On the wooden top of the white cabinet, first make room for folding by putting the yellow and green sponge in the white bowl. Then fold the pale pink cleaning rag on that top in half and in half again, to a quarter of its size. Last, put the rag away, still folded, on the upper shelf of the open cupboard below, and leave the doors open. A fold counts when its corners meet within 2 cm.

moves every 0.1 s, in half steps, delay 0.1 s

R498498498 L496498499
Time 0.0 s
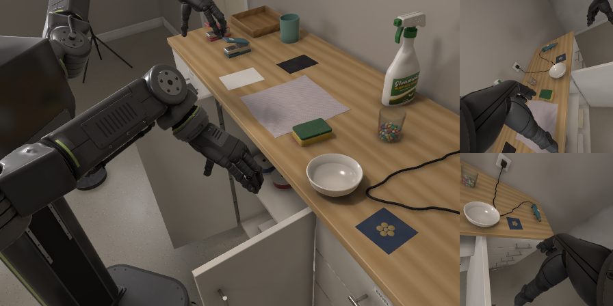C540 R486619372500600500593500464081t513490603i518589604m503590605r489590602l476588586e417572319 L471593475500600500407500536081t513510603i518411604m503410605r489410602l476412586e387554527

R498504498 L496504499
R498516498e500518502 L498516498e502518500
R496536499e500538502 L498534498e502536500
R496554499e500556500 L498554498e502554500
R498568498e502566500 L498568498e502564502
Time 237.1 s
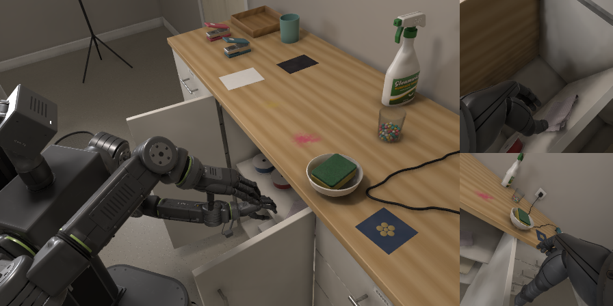C540 R483647383517598501598483508081t513490603i518589604m503590605r489590602l476588586e406623321 L503755463570570513431571488026t512480605i518441605m503441605r489441602l476439592e384738478

L495492497499498504500
hold
hold
hold
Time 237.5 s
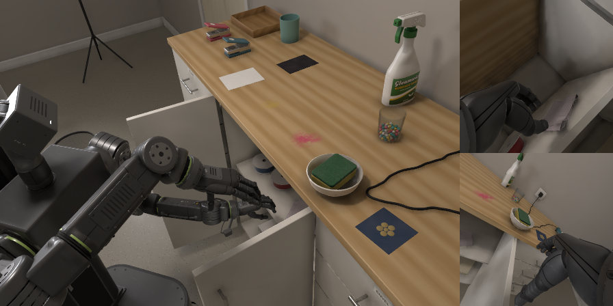C540 R483647383517598501598483508081t513490603i518589604m503590605r489590602l476588586e406623321 L502754463568572513429570487026t512480605i518441605m503441605r489441602l476439592e384738479

hold
L492494489500502500500t500502500i500498500m500498500r500498500l501498500
L484490478t500508500i500492500m500492500r500492500l501493500
L473486464500504500500t500513500i500487500m500487500r500488500l500487500
L468482457500506500500t500517500i500484500m500484500r500485500l500487499e484498503
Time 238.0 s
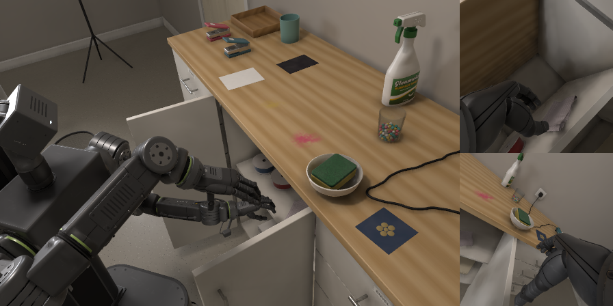C540 R483647383517598501598483508081t513490603i518589604m503590605r489590602l476588586e406623321 L501753461568572512429570487035t512484605i518437606m503437605r489437602l477434592e384738479

L465480451t500518500i500483500m500483500r500483500l500488497e488494514
L465480449500506500500t500518499i500484499m500482500r500482500l500487494e491494516
L465482449500506500500t501513498m500487500r500488500
L465482451500506500500i500493499m500492500r500492499
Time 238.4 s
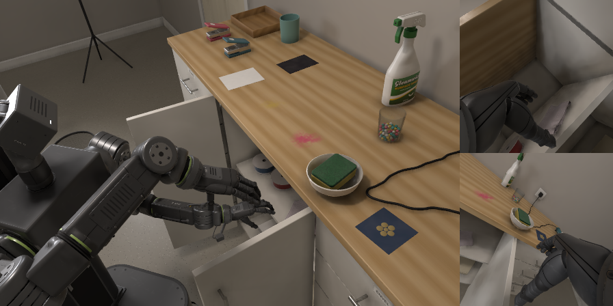C540 R483647383517598501598483508081t513490603i518589604m503590605r489590602l476588586e406623321 L496751454569572511429569489078t512506604i518416605m503415606r489415603l477419589e381738480

L470484456500506500500l499494497
L473486464t500501500
L484490476500504500500
hold
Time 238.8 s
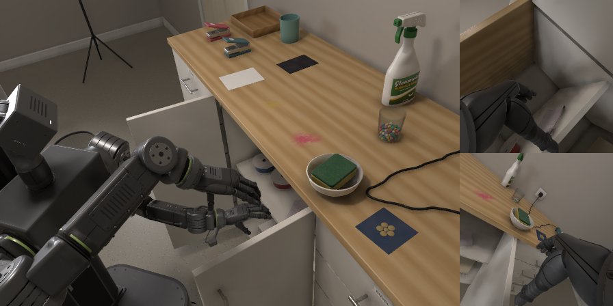C540 R483647383517598502598483508081t513490603i518589604m503590605r489590602l476588586e406623321 L491748447569572509429569491081t513511603i518412605m503410606r489410602l476412586e378738478

hold
hold
hold
hold
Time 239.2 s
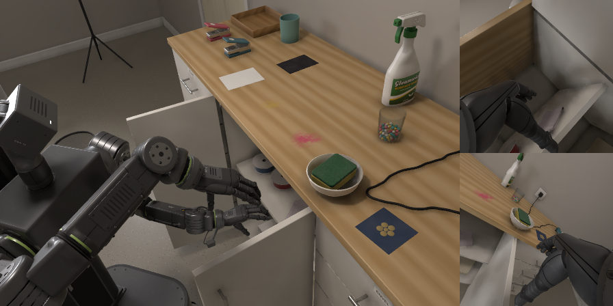C540 R483647383517598502598483508081t513490603i518589604m503590605r489590602l476588586e406623321 L491748446569572508428569492081t513511603i518412605m503410606r489410602l476412586e378738478

hold
hold
hold
hold
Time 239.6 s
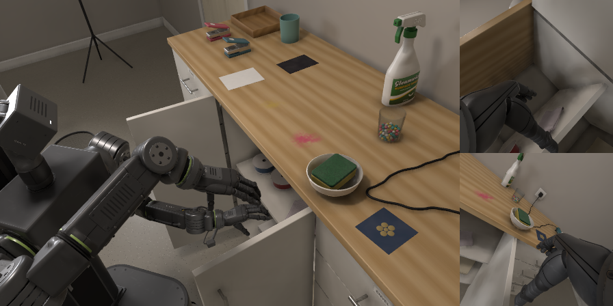C540 R483647383517598502598483508081t513490603i518589604m503590605r489590602l476588586e406623321 L491748446569572508428569492081t513511603i518412605m503410606r489410602l476412586e378738478

done
